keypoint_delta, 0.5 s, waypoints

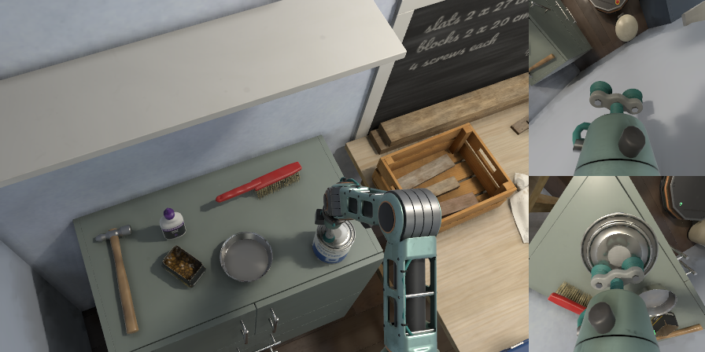R 221 1412 560, -1 100 1, -7 1 -100, 0. L -329 960 -165, 0 100 0, -39 0 -92, 40. Camera 1530, 3 89 46, 100 -3 0

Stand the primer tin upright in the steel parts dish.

R484468495502499500501499500 L500500502500500500500500500
